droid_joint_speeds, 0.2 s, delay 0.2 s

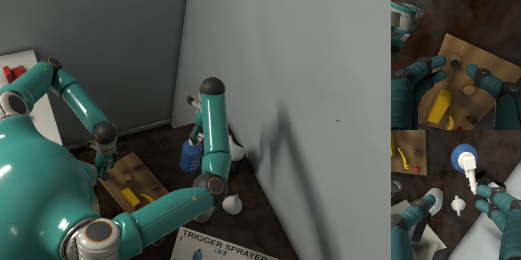R joints 98 30 -54 69 78 -104 45, 566 -36 958, 0 0 -100, 98 20 0, 57, tips 0 -38 145, 12 37 147, -12 36 146. L joints 62 52 -71 129 -124 88 112, 304 134 737, 0 0 -100, 92 39 0, 27, tips 0 23 145, 12 -22 146, -12 -21 146. Torso joints 443. Base. Camera -138 -643 2300, 42 39 -82, 78 -62 11

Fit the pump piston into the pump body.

[0.00, 0.00, 0.00, 0.00, 0.00, 0.00, 0.00, 0.55, 0.000, 0.000, 0.000, 0.000, 0.000, 0.000, 0.000, 0.000, 0.000, -0.01, -0.01, -0.01, -0.02, -0.02, -0.01, -0.01, 0.81, 0.000, 0.006, 0.005, 0.000, 0.000, 0.000, 0.000, -0.004, 0.005, 0.000, 0.000, 0.000, 0.00]
